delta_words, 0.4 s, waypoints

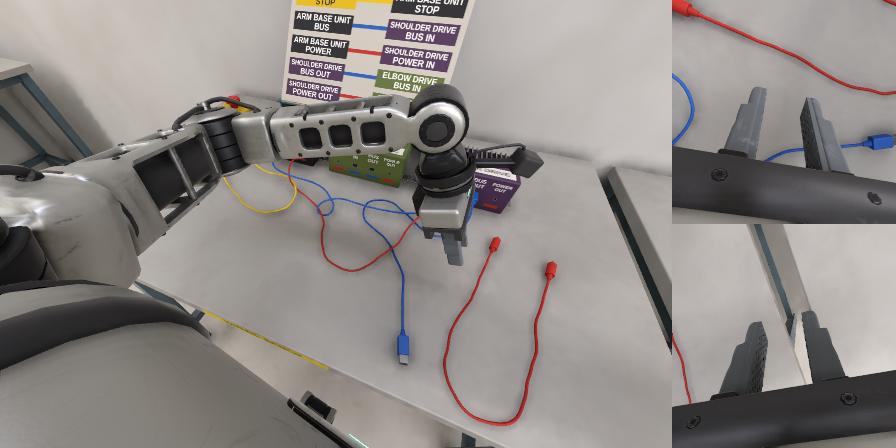R 510 255 48, 17 94 29, 87 0 -50, 30. L 190 329 238, 38 91 -20, -46 0 -89, 30. Base. Head 30 49. Camera 427, 0 75 66, 100 0 0

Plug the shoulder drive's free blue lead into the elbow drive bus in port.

R right 0 L left 34 down 2 near 45 tipaway 1 cw 26 tipleft 1
